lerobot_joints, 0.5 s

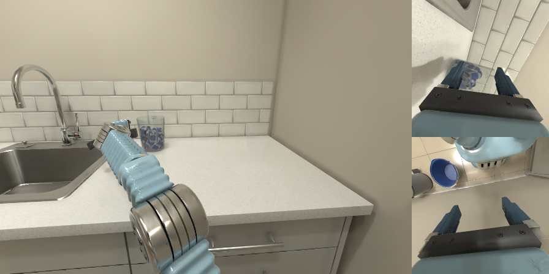R joints -18 -2 22 83 -15 111 37, 312 -138 942, 0 0 -100, 0 100 0, 94. L joints 12 -18 -107 62 51 31 -143, -266 798 1013, -13 97 -19, -13 18 98, 70. Torso joints 251. Camera -21 94 1201, 9 95 -29, 100 -9 0
{"right_j1.pos": -18.4, "right_j2.pos": -1.5, "right_j3.pos": 22.4, "right_j4.pos": 83.4, "right_j5.pos": -15.4, "right_j6.pos": 110.7, "right_j7.pos": 36.8, "right_grip.pos": 100, "left_j1.pos": 12.0, "left_j2.pos": -17.6, "left_j3.pos": -107.1, "left_j4.pos": 61.9, "left_j5.pos": 51.4, "left_j6.pos": 30.7, "left_j7.pos": -143.1, "left_grip.pos": 74, "t1.pos": 251.0}

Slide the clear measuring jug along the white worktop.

{"right_j1.pos": -18.4, "right_j2.pos": -1.6, "right_j3.pos": 22.4, "right_j4.pos": 83.5, "right_j5.pos": -15.4, "right_j6.pos": 110.6, "right_j7.pos": 36.8, "right_grip.pos": 100, "left_j1.pos": 10.0, "left_j2.pos": -17.4, "left_j3.pos": -109.6, "left_j4.pos": 62.1, "left_j5.pos": 54.0, "left_j6.pos": 29.1, "left_j7.pos": -146.3, "left_grip.pos": 74, "t1.pos": 251.4}
